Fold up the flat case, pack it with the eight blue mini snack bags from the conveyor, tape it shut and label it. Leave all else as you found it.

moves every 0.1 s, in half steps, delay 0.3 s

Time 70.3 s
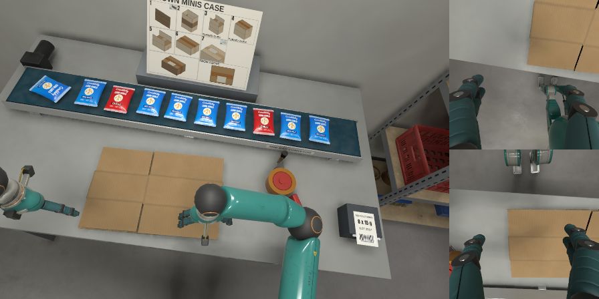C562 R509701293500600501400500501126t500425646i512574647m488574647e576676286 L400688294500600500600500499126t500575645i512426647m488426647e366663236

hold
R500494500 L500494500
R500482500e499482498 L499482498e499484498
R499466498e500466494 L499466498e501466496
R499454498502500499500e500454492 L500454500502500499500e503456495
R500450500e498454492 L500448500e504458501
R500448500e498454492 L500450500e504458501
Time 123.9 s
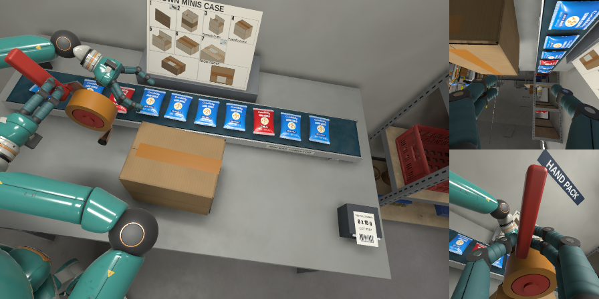C562 R419625347529503596572434480016t500483645i512518647m488514645e473639272 L457669382582553478525500597090t500554646i512448647m488447647e342638362

R596526486e578524442 L514550479
R581532485 L505544490
R557538488501500502500 L501536497
R537538492500500508500 L500524500
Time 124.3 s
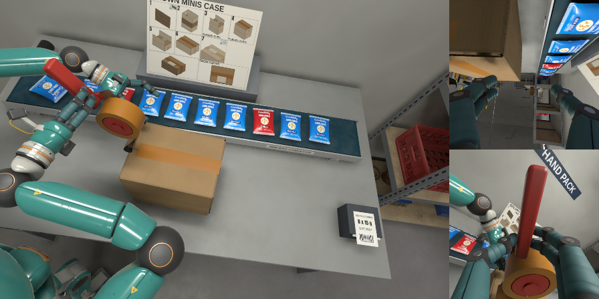C562 R440629344531505595571432480016t500483645i512518647m488514645e489643262 L461679376582553478525500597090t500554646i512448647m488447647e343642363

R514536498503502516500 L498518501
R492532502506502519500t500530484i500472486m500483492e494532508 Li500500499
R473528508502500512500e483518520
R468518510499500503500t500529485i500475488m500479491e477506526
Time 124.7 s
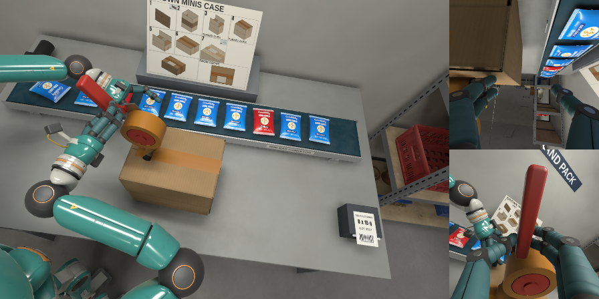C562 R448637342531505595575437479016t500483645i512517646m488515645e495652256 L461683376582552478525501597090t500554646i512447647m488447647e343644363

R475508508e483500520
Li500500501
hold
hold
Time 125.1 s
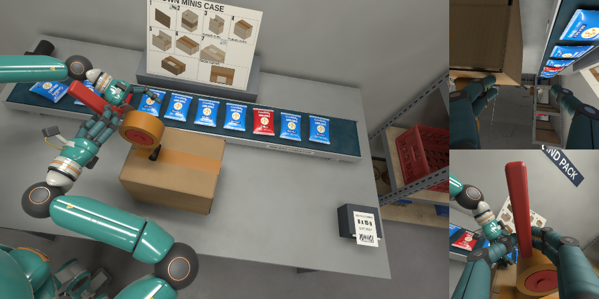C562 R443640344531505595577440478016t500484644i512516646m488517646e492654260 L461683376582552478525502597090t500554646i512447646m488447647e343644363

hold
R485504505501500510500 L498518501
R467504508503500518500 L498520501i500501501
R451504511
R447506512501502504500i500477489m500476489e455498537
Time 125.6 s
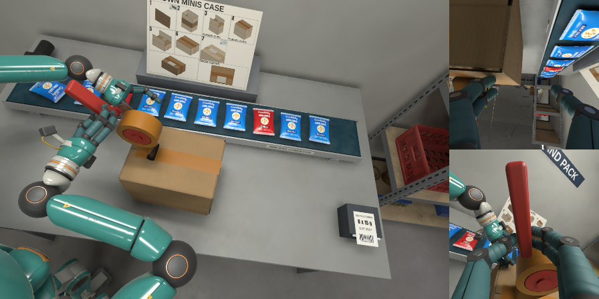C562 R442640344531505595577441478016t500484644i512516646m488517646e491654261 L461683376582552478525502597090t500554646i512446646m488447647e343644363

R445506513501500497500e456490533
R449506512500500494500e461490529
R459502504500498487500e471488520
R466504498500498479500e481486512
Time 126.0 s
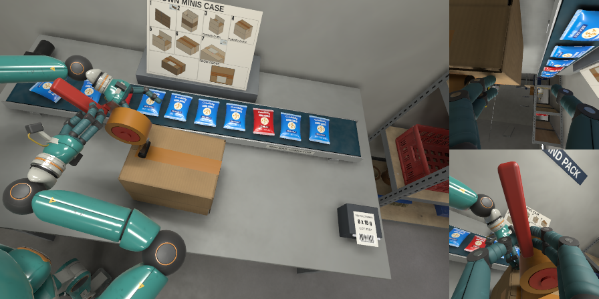C562 R432641346531506595580444477016t500484644i512515646m488518646e482654268 L461683376583552477525502597090t500554646i512446646m488447647e343644363

R457508490503494470500e478480511
R439520486504490461500e471480515 Li500502502
R421540489503490449500e453480525
R411562497498492440500m500479491e432482532
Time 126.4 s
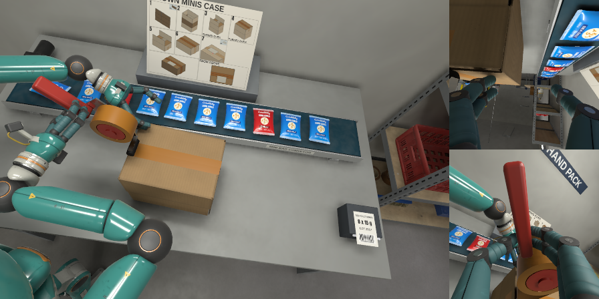C562 R422642346530502595572434479015t500484644i512516646m488517646e476650272 L461683376583552477525502597090t500554646i512446646m488447647e343644363

R415582510493496437500e420490533 Li500503501
R427592521488502441500e415500531
R447602531483510445500e414514527
R464600539482514449500e414522521 Li500503500
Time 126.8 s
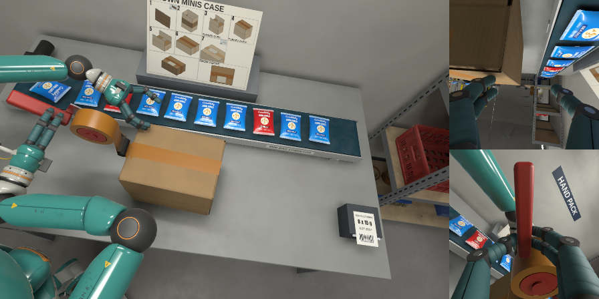C562 R404653344522491597542411482015t500483645i512516646m488516645e463647278 L461683376582552477525502597090t500554646i512446647m488447647e343644363

R480582536485516461500e433524513 Li500504500
R492556528490512474500e450520507
R498528515494508487500e476510503
hold
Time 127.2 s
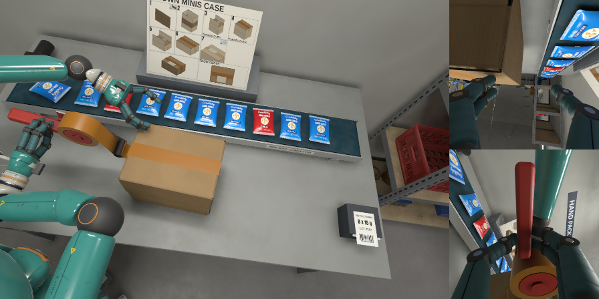C562 R394674351527493596504400491015t500483645i512516646m488515645e445652283 L461683376582552477525502597090t500554646i512446647m488447647e343644363

L499520503
hold
Li500504501
R501500502 Li500505501
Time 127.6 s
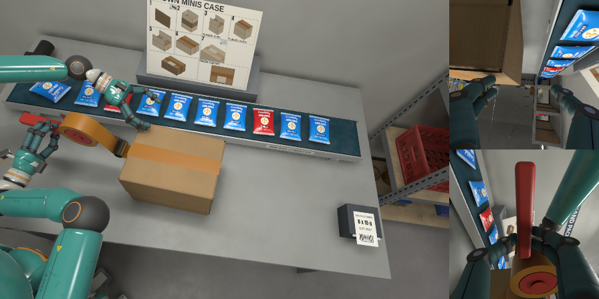C562 R393679354531494595497400495015t500483645i512516646m488515645e442653283 L461683376582552477525502597090t500554646i512446646m488447647e343644363

hold
R501500504499500496500
hold
R501500502
hold
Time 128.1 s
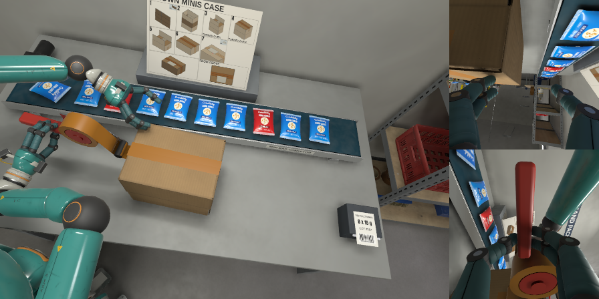C562 R393679354531494595497400495015t500483645i512516646m488515645e442653283 L461683376582552477525502597090t500554646i512446646m488447647e343644363

Li500506501
R508500500499498498500 L499524503
R524500497 L499530503
R534502496499498496500 L499532503
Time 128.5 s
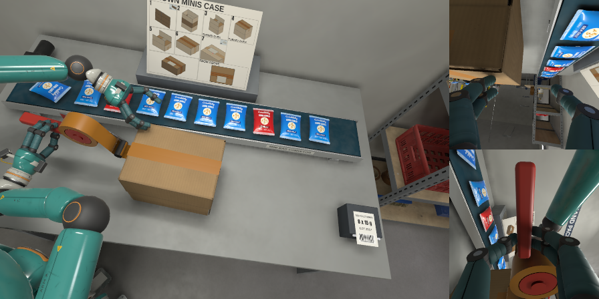C562 R393679354531494595496400495015t500483645i512516646m488515645e442653283 L461683376582552477525502597090t500554646i512446646m488447647e343644363

R534504496498498494500 Li500506501
R525502499498500494500 L499532503
R520500502i500474488m500481492
R511500503
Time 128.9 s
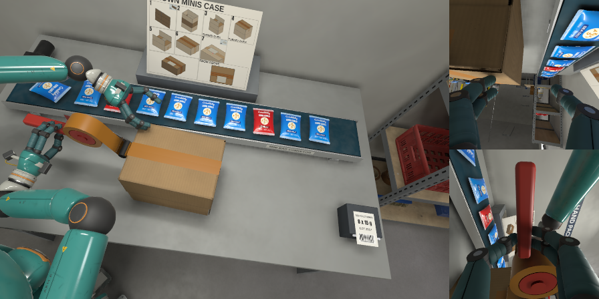C562 R397680353529494595495400495015t500483645i512517646m488515645e448652283 L461683376583551477525503597090t500554646i512446646m488447647e343645363

hold
R509500503i500472487 Li500507502
R509508503e498496501
R506522505e494504502
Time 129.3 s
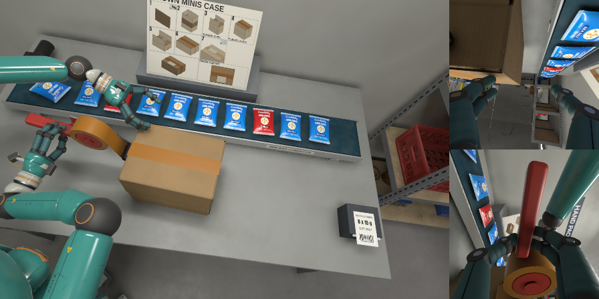C562 R399680352529494596495400496016t500483645i512518646m488514645e449652282 L461683376583551477525504597090t500554646i512447646m488447647e343645363

R506530505e490514501
R505534503e492520500
R507526502500500500500e498514501 Li500507501
R511512501499500504500e504508501
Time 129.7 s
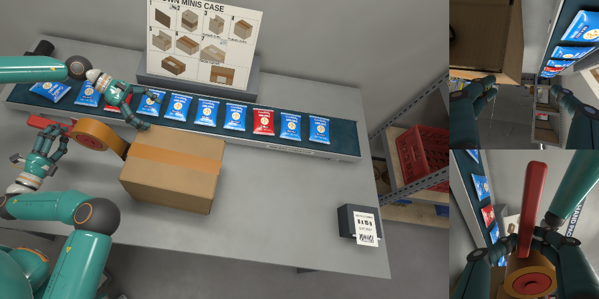C562 R399683353529494596495400496016t500483645i512518646m488514646e448653283 L461683376583551477525504597090t500554646i512446647m488447647e343645364

R515484502502502506500e514494498
R519460500504502511500e523480495
R525446500503502516500e534472494
R531442499503502516500e537472492
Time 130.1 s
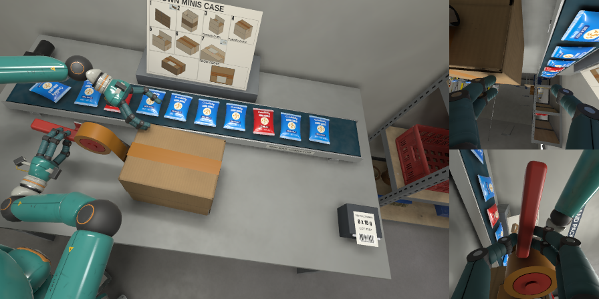C562 R400686352529495595500400495016t500483645i512518646m488514646e449657282 L461683376583551476525504597090t500554646i512447646m488447647e343645364

R535444497502502514500e541474489
R537448497502502514500e540474487
R525454492506498519500e534484487
R506460486512494526500e527498492
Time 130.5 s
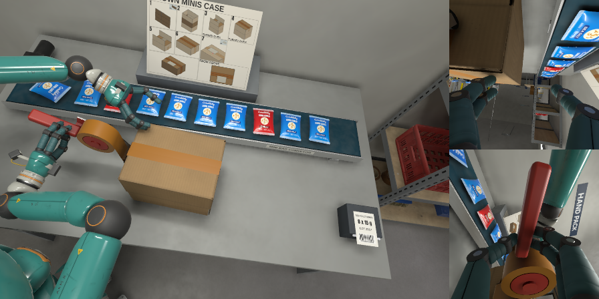C562 R405674351530497595515401492016t500483645i512519647m488514645e456652281 L461683376583551477525504597090t500554646i512447646m488447647e343645364

R498448480517490533500e524500490
R501424470520486538500e538494486 Li500508502
R515396474521488540500e542480480 L499518503
R531392486512496538500e538474480 L498496501
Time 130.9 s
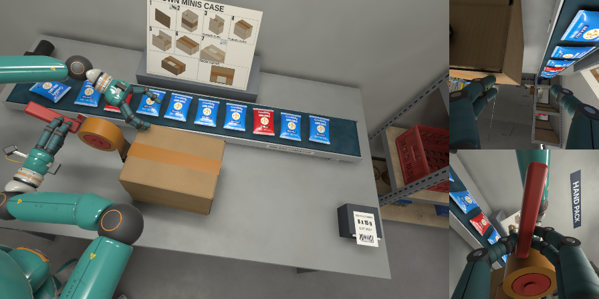C562 R407666349528496596533406487016t500483645i512518647m488514646e461651279 L461683376583551477525504597090t500554646i512446646m488447647e343645363

R539384503504502534500e528466483 L495468510
R536390514499506530500e515464489 L485436526i500504500
R526404517495506523500e502462493 L478430530i500496499
R517424514494504514500e496464495 L479442527i500494499
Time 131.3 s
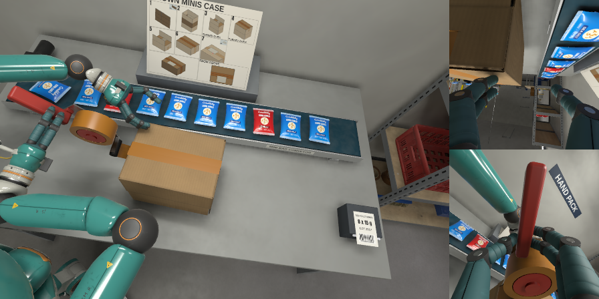C562 R412644344524493597560423479016t500483645i512518647m488514646e470648275 L461682376582553477526503597088t500554646i512452648m488447647e343644363

R511456509496504508500e495476497 L488468521i500494499
R506484505499502503500e498494501
R501498502
L500502500
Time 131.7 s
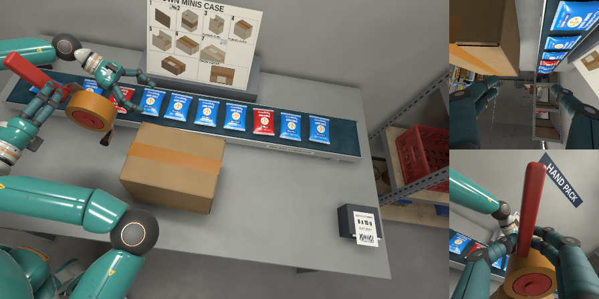C562 R417625347529501596572433479016t500483645i512518647m488514646e471639273 L457668382582553478525500597089t500554646i512449647m488447647e341638362

hold
hold
hold
hold
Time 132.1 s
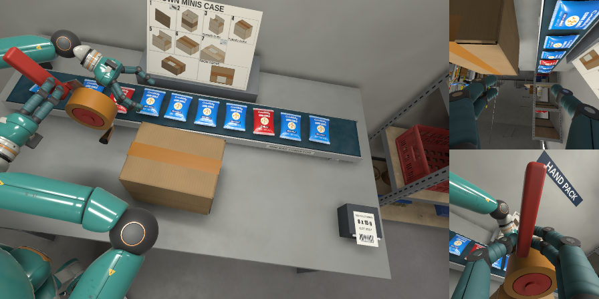C562 R417625348529501596572434479016t500483645i512518647m488514646e471640273 L457668383582553478525500597090t500554646i512447647m488447647e341638362

R499500498
hold
Ri500471485m500483492
hold
hold
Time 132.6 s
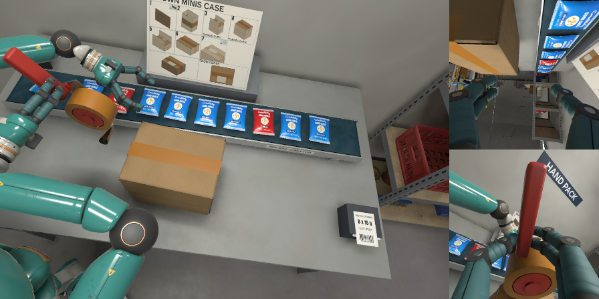C562 R417625347529501596572434479016t500483645i512518647m488514646e471640273 L457668383582553478525500597090t500554646i512447647m488447647e341639362

B501498502
B503495505
B505491509
R504500499 B507488512
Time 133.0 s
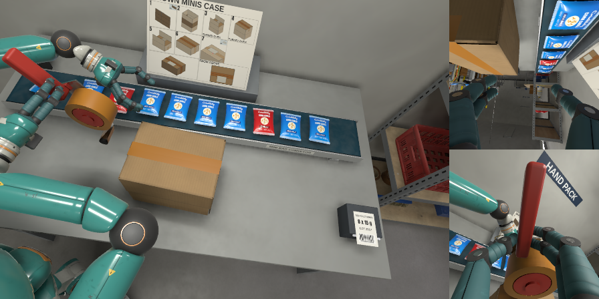C562 R417625347529501596572434479016t500483645i512518646m488514646e471640274 L457668383582553479525500597090t500554646i512447647m488447647e342639362

B510485516
B512482519
B513478522
B515475525
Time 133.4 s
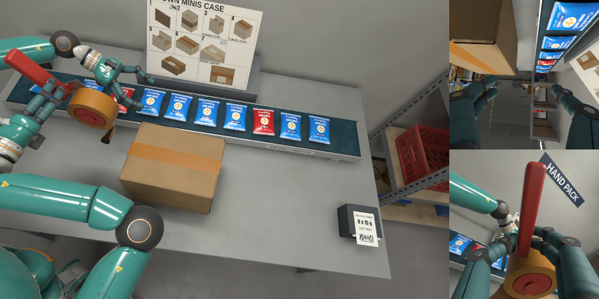C562 R418625347526501597573434481016t500483645i512518646m488514646e474640275 L457668384583553481522500597090t500554646i512447647m488447647e342639360

B517473528
B518471530
B520469532
B521467534
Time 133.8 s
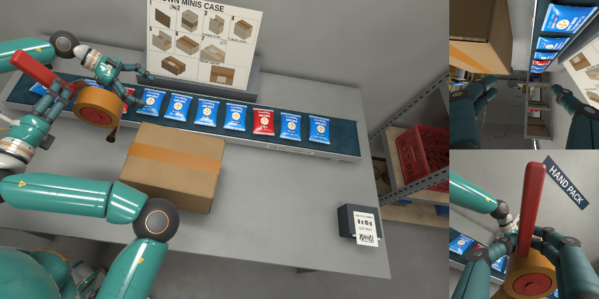C562 R421625348519501598574434486016t500483645i512518646m488514645e481640279 L457668387584553487515500599090t500554646i512447647m488447647e344639356

B522465536
B523464538
B524464538
B525463539
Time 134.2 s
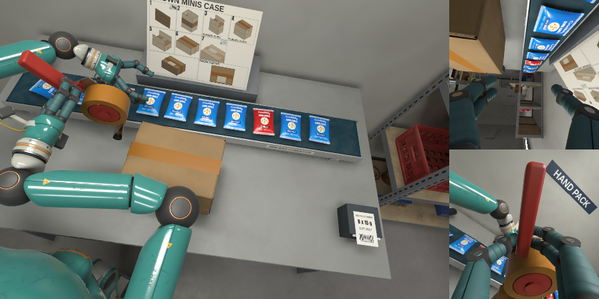C562 R426625349508501600575434495016t500483645i512518646m488514645e494640288 L457668392585553497504500600090t500554646i512447647m488447647e349639347

B525462540
B524461540
B524462540
L499500498 B524463539
